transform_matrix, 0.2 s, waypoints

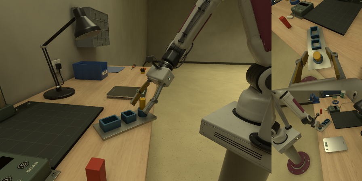R 299 408 60, 0 69 -73, 100 3 3, 72. Camera -123 729 321, 77 -54 -35, -58 -82 0
matrix: -0.037 0.999 0.001 0.299 0.726 0.026 0.687 0.408 0.687 0.026 -0.727 0.060; gripper: 0.072

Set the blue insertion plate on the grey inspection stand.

matrix: -0.004 1.000 0.003 0.300 0.812 0.002 0.583 0.444 0.583 0.005 -0.812 0.044
